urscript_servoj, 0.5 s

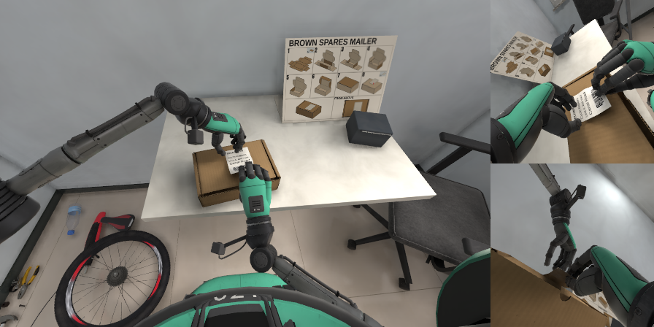R joints -9 22 -47 110 66 52 -68, 414 -32 105, 94 5 -33, 33 4 94, 0, tips 15 39 123, 21 50 125, 4 52 125, -12 47 122, -28 49 109. L joints 61 34 -64 98 75 -62 -19, 482 4 113, 0 -2 -100, -31 95 -2, 25, tips 15 -27 124, 21 -67 125, 4 -67 125, -13 -67 122, -27 -69 109. Torso joints 270. Base. Head -5 48. Camera 120 -7 535, 59 -6 -80, -9 -100 1
servoj([-0.1507, 0.3765, -0.8225, 1.9149, 1.1441, 0.9001, -1.1920]) # right
rq_move(255) # right
set_thumb([0.015, 0.039, 0.123]) # right
set_index([0.021, 0.050, 0.125]) # right
set_middle([0.004, 0.052, 0.125]) # right
set_ring([-0.012, 0.047, 0.122]) # right
set_little([-0.028, 0.049, 0.109]) # right
servoj([1.0615, 0.6021, -1.1133, 1.7145, 1.3011, -1.0784, -0.3326]) # left
rq_move(188) # left
set_thumb([0.015, -0.027, 0.124]) # left
set_index([0.021, -0.067, 0.125]) # left
set_middle([0.004, -0.067, 0.125]) # left
set_ring([-0.013, -0.067, 0.122]) # left
set_little([-0.027, -0.069, 0.109]) # left
set_torso([0.270])
set_base([0.000, 0.000, 0.0000])
set_head([-0.0870, 0.8361])

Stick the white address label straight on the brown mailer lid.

servoj([-0.1499, 0.3769, -0.8219, 1.9142, 1.1449, 0.8993, -1.1907]) # right
set_thumb([0.016, 0.046, 0.121]) # right
set_index([0.020, 0.045, 0.123]) # right
set_middle([0.004, 0.051, 0.124]) # right
set_ring([-0.012, 0.048, 0.121]) # right
servoj([1.0272, 0.5323, -1.1463, 1.6372, 1.2380, -1.0170, -0.3369]) # left
set_base([0.000, 0.000, -0.0001])
